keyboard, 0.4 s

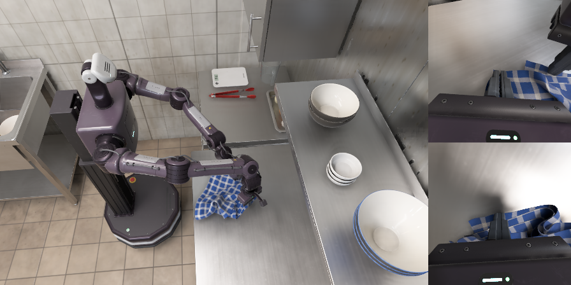R 143 1307 593, 2 100 -3, -77 0 -64, 0. L 173 1305 708, 70 58 -41, -51 0 -86, 2. Camera 2172, -1 81 59, 100 2 0

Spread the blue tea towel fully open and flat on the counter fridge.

L> a9 r25 w5 x2
